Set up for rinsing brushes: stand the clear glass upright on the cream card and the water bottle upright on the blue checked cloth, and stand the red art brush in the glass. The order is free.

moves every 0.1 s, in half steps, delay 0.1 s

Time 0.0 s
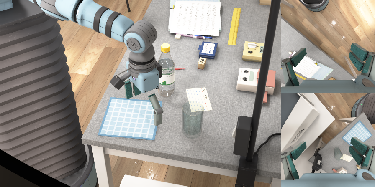C541 R495697460500600501450499587120e445631492 L455708703500600499450501587120e404663673

hold
R501506503501498498500
R505528515508494495500
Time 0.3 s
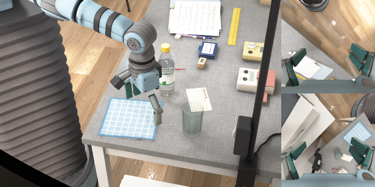C541 R495697459500600501450499587120e445631491 L455708703500600499450501587120e404663673

R512566536519484483500
R520604567531478473500
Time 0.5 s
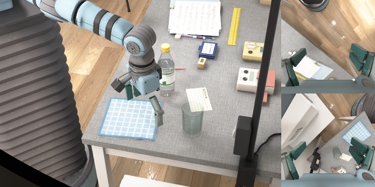C541 R496701462503600504448498585120e444632491 L455708703500600499450501587120e404663673

R528632606543474458500e457568467
R531636639551480446500e446584468
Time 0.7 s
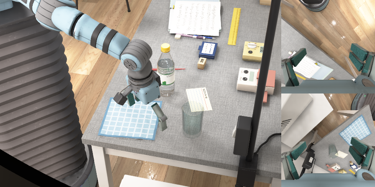C541 R498713470512598517440494580120e441637488 L455708703500600499450501587120e404663673

R528622668555490437500e434602472
R525598690556506433500
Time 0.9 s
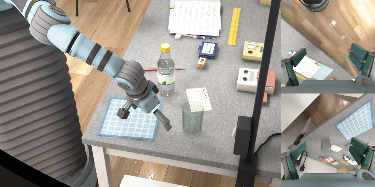C541 R501724481524592531434492575120e436644485 L455708703500600499450501587120e404663673

R517566689552524438500
R504540678547536451500
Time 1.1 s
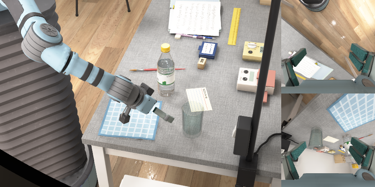C541 R504736506549572549434493575120e429656483 L455708703500600499450501587120e404663673

R487520653539542468500
R474512635531542484500
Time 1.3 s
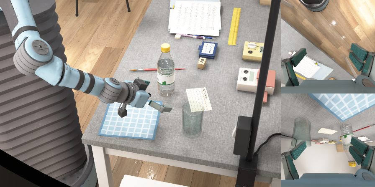C541 R505739519562559551441492581120e421668484 L455708703500600499450501587120e404663673

R467506616524536498500
R464500593519524505500
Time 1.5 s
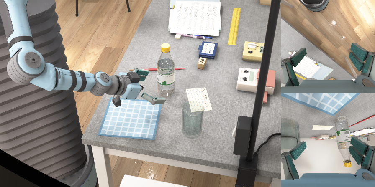C541 R502740536576548545457485589120e413678487 L455708703500600499450501587120e404663673

R468498569516514510500
R477498541510506508500
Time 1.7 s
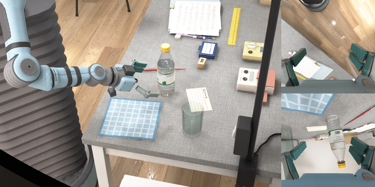C541 R498740545578547541465479591120e408686491 L455708703500600499450501587120e404663673

hold
hold
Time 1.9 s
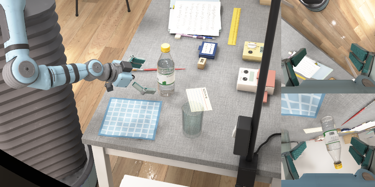C541 R497740548578548540468476591120e405688494 L455708703500600499450501587120e404663673

R500500500
R500500500500500500500
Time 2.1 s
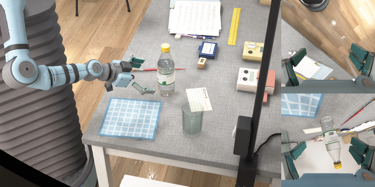C541 R497740548578548541467475591120e405688493 L455708703500600499450501587120e404663673

R499500502500502500488
R500498511496512499500
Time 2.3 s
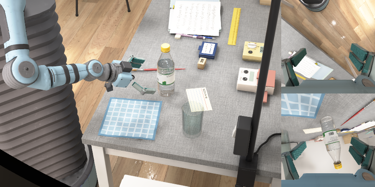C541 R497740548578548541467475591120e405688493 L455708703500600499450501587120e404663673

R501492520491524497500
R500486523489530496500
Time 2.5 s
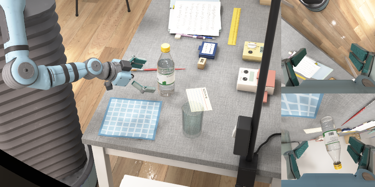C541 R497740549580548536472477593108e404690495 L455708703500600499450501587120e404663673

R497482526489532496500
R498480529489532496500
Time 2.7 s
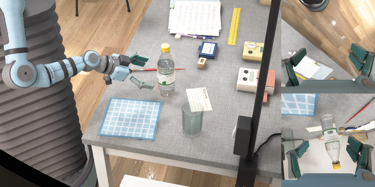C541 R497738551584548525482482597108e401695501 L455708703500600499450501587120e404663673

R500478530486530497500
R502476529485530499500
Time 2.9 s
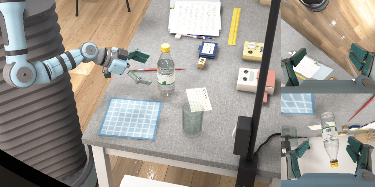C541 R497736555587548512494486599108e398702509 L455708703500600499450501587120e404663673

R505472527487528502500
R509470527487528502500
